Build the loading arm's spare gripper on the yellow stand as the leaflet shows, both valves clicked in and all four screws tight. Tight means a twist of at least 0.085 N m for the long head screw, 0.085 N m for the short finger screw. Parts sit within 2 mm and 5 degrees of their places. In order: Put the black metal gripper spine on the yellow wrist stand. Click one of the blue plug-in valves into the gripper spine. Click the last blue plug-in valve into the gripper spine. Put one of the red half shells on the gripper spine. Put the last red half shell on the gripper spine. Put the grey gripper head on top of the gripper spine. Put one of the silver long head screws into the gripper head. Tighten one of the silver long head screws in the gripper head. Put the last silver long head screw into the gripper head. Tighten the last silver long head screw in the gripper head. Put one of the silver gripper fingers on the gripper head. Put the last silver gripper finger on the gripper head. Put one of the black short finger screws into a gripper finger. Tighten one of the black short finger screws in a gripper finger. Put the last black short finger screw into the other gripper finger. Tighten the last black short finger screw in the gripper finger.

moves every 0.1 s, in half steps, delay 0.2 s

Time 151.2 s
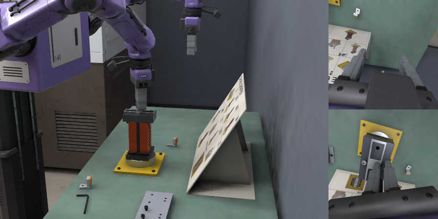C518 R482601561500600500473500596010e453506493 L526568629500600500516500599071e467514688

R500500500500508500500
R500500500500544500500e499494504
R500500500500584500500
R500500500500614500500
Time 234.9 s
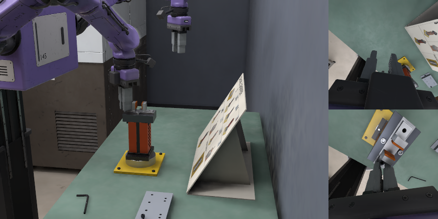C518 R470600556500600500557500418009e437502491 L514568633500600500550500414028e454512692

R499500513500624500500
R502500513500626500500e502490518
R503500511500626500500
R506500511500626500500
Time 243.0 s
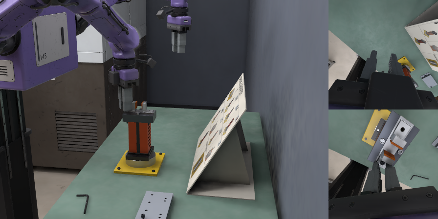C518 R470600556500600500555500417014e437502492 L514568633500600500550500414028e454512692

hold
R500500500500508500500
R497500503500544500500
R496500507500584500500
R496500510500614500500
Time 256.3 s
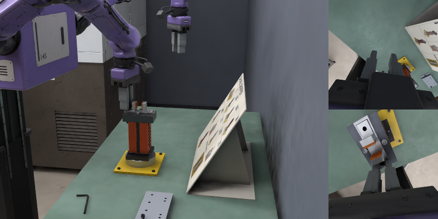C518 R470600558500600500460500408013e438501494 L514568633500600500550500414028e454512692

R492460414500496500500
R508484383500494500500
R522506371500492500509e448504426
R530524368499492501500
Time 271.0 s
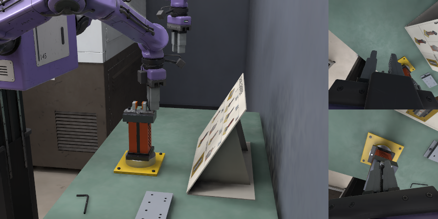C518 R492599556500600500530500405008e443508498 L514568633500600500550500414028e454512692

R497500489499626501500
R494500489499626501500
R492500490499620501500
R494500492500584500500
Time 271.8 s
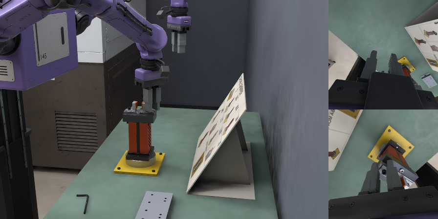C518 R491599553500600500420500440016e441505498 L514568633500600500550500414028e454512692

R505500507500416500500e504506504
R506500508500386500500e504508504
R506500511500376500500
R503500511500374500500
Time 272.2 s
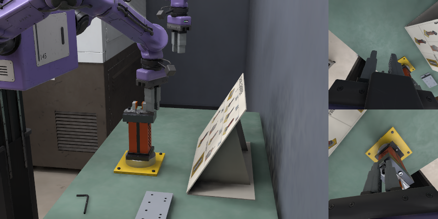C518 R492599553500600500442500419013e442505498 L514568633500600500550500414028e454512692

R501500511500372500500
R498500511500372500500
R496500510501380499500
R498500509501416499500
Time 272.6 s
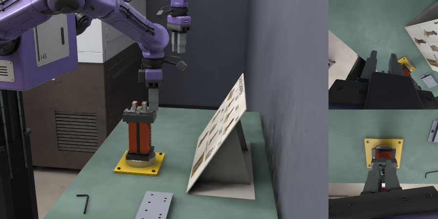C518 R492599555500600500514500401013e443507499 L514568633500600500550500414028e454512692

R497500503500458500487
R499500501
R500500500500498500500
hold
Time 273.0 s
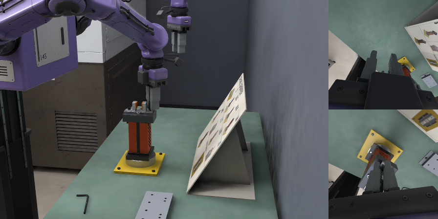C518 R492599556500600500557500418009e443509498 L514568633500600500550500414028e454512692

R499500499500506500500
R501500496500542500500e499492504
R502500491500584500500
R502500489500614500500
R501500487500624500500
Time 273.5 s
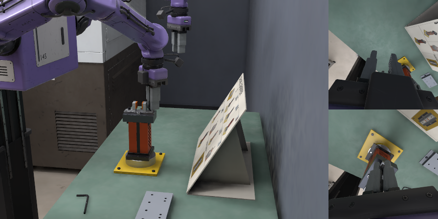C518 R492599556500600500552500415009e443508498 L514568633500600500550500414028e454512692

R498500487500626500500
R495500487500626500500e493486502
R494500489500626500500e493484505
R492500490499620501500e492482506
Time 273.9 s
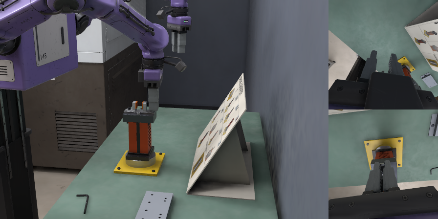C518 R492599554500600500484500401009e443507498 L514568633500600500550500414028e454512692

R493500493499584501500
R496500496499544501510
R499500499499514501505
hold
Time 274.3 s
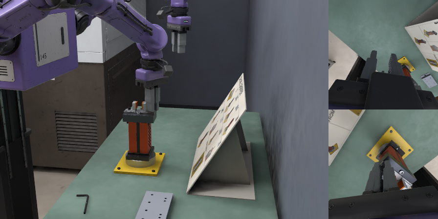C518 R491599553500600500424500435009e441504498 L514568633500600500550500414028e454512692

R500498500
hold
hold
hold
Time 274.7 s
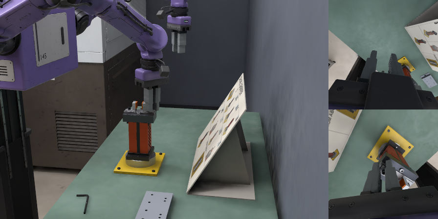C518 R491599553500600500420499440014e441504499 L514568633500600500550500414028e454512692

R503500503501456499500
R506500505501414499500
R508500510500382500500
R506500511500376500500
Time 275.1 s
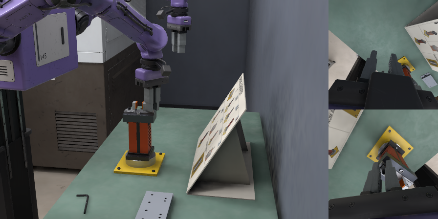C518 R491599553500600500428500430014e441504499 L514568633500600500550500414028e454512692

R502500513500374500500
R499500513500374500500
R496500513500372500500e504506504
R496500510500380500500
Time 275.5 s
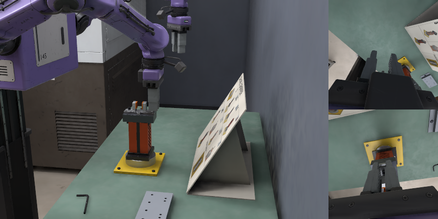C518 R492599555500600500495500400014e443507498 L514568633500600500550500414028e454512692

R497500506500416500500
R497500503500456500486
hold
R500500500
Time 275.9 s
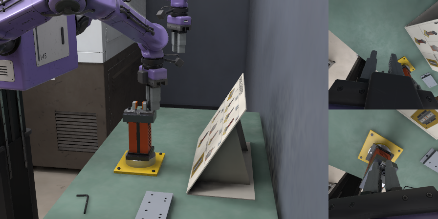C518 R492599556500600500555500417014e443508499 L514568633500600500550500414028e454512692

R500500500
R500500500500508500500
R501500496500544500500
R504500493500584500500
R502500489500614500500
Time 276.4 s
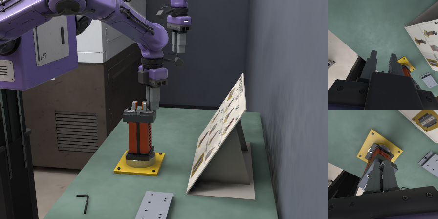C518 R492599556500600500557500418009e443508499 L514568633500600500550500414028e454512692

R501500487500624500500e494488500
R498500487500626500500
R497500489500626500500
R494500489500626500500
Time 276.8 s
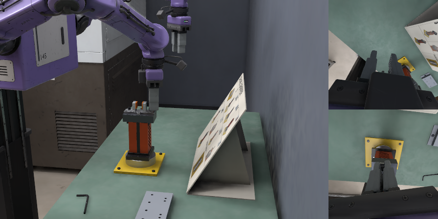C518 R492599555500600500503500400009e443507498 L514568633500600500550500414028e454512692

R492500490500620500500
R495500493500584500500
R497500497499544501510
R499500499499514501505
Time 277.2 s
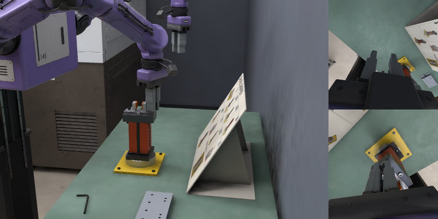C518 R492599553500600501433500426009e442505498 L514568632500600500550500414028e454512692

hold
hold
R500500500500492500500
R503498503500456500500
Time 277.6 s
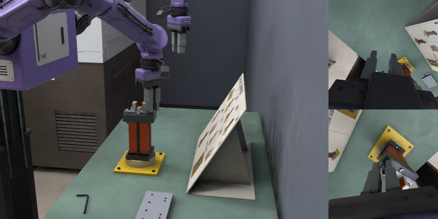C518 R491600553500600500420500440014e441505498 L514568633500600500550500414028e454512692

R505500507500416500500e503504503
R506500508500386500500e504508504
R505500510500376500500e504508504
R503500511500374500500
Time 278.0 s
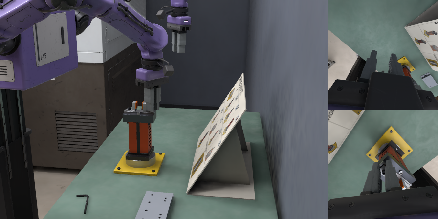C518 R492599553500600500435500424014e442506498 L514568633500600500550500414028e454512692

R501500511501374499500
R498500511501372499500
R496500510500380500500
R496500507500416500500
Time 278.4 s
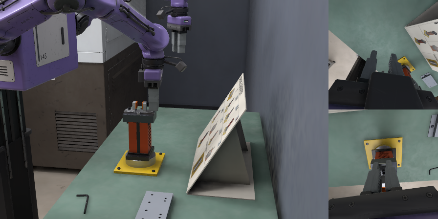C518 R492600555500600500504500400014e443507499 L514568633500600500550500414028e454512692

R497500506500456500486
hold
hold
hold
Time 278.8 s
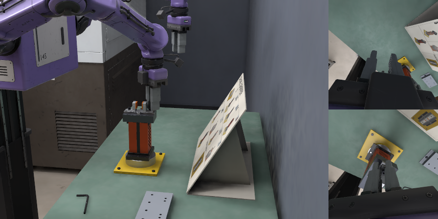C518 R492600556500600500557500418009e443509498 L514568633500600500550500414028e454512692

R500500500500508500500
R501500496500544500500
R504500493500584500500e497492503
R502500489500614500500e496488502
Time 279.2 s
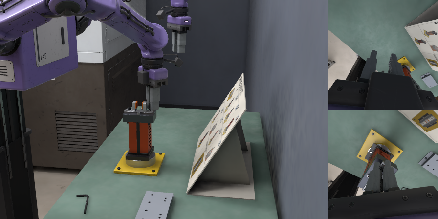C518 R492600556500600500557500418009e443509498 L514568632500600500550500414028e454512692

R501500487500624500500e494486503
R498500487500626500500
R497500489500626500500
R494498489500626500500
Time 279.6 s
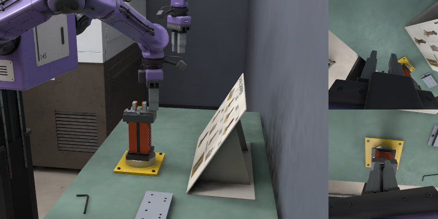C518 R492600555500600500503500400009e443507498 L514568633500600500550500414028e454512692

R492498490500620500500
R495498493500584500500
R496498496500544500510
R499498499500514500505
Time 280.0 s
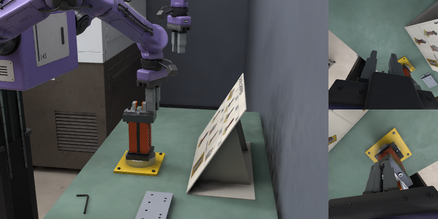C518 R492600553500600500433500426008e442505498 L514568633500600500550500414028e454512692

R500500500499496501500
R503502503499456501500
R505502507500416500500
R505500510500386500500e506510503
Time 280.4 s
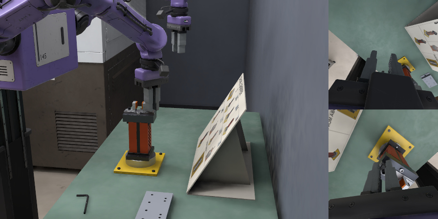C518 R491599553500600500420500439013e441505498 L514568633500600500550500414028e454512692

R505498510500376500500e506508503
R503500511500374500500e504508504
R501500511500372500500e504508501
R498500511500372500500e504510501
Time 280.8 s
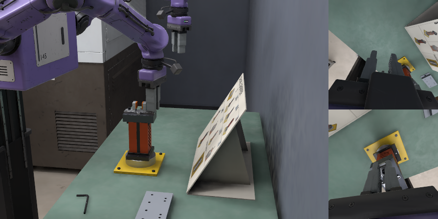C518 R492599554500600500467500406013e442506498 L514568633500600500550500414028e454512692

R498500511500380500500e504508498
R497500506500416500500e503506500
R499500504501458501487
hold
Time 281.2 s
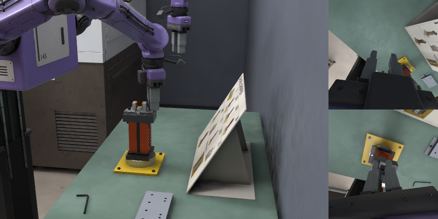C518 R492600556500600499541499409013e443508499 L514568633500600500550500414028e454512692

hold
R500500500500500500500
R500500500500506500500
R501500496500542500500
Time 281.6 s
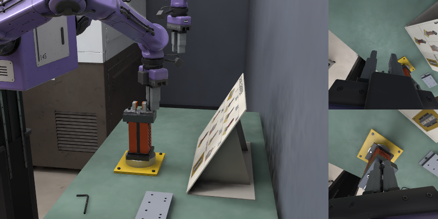C518 R492600556500600500557500418009e443508499 L514568632500600500550500414028e454512692

R504500493500584500500
R502500489500614500500
R501500487500624500500
R498500487499626499500e493484502
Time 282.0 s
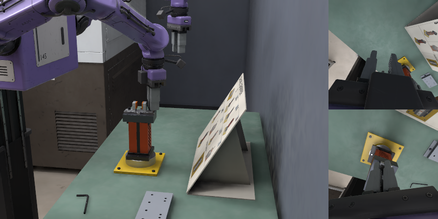C518 R492600556499600500530500405009e443508498 L514568633500600500550500414028e454512692

R497498489499626499500e492482503
R494498489499626499500e493482505
R492498490500620500500e493486502
R495498493500584500500
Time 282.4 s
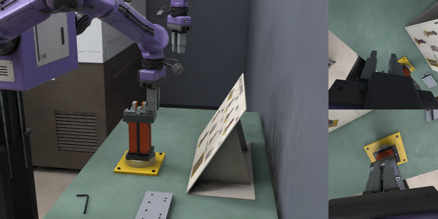C518 R492600554500600500456500410009e442506498 L514568633500600500550500414028e454512692

R497498497500544500510
R499498499500514500505
R499500499
hold
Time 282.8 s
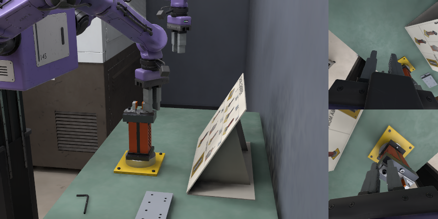C518 R491599553500600500420500440019e441504498 L514568633500600500550500414028e454512692

hold
hold
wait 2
R503500503500456500500
R505500507500414500500
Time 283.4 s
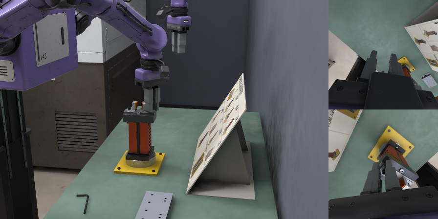C518 R491600553500600500420500440014e441504498 L514568633500600500550500414028e454512692

R508500510500382500500
R506500511500376500500
R503500511500374500500
R499500513500372500500e506506505
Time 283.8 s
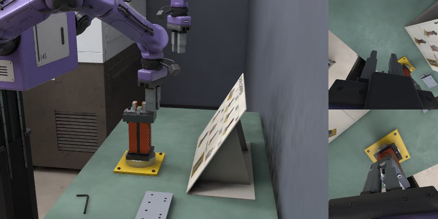C518 R492600554500600500458500409014e442506498 L514568633500600500550500414028e454512692

R498500511500372500500
R496500510500380500500
R496500507500416500500
R499500504500458500486
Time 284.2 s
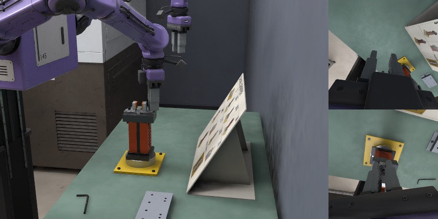C518 R492600556500600500533500406014e443508498 L514568633500600500550500414028e454512692

hold
hold
hold
R500500500500506500500
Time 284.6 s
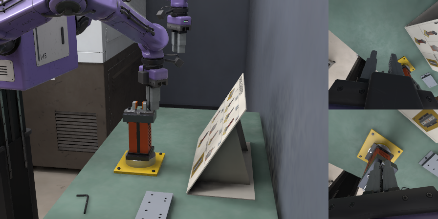C518 R492600556500600500557500418008e443509498 L514568632500600500550500414028e454512692

R501500496500542500500
R502500491500584500500
R502500489500614500500
R501500487500624500500e493486502
R498500487500626500500e493484502
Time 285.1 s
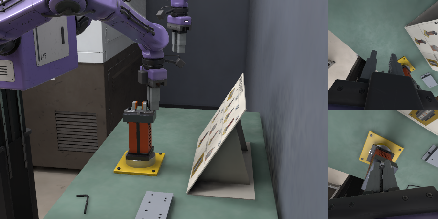C518 R492600556500600500539500408008e443508498 L514568633500600500550500414028e454512692

R497500489499626499500
R494498489499626499500
R492498490500620500500
R494498495499584501500
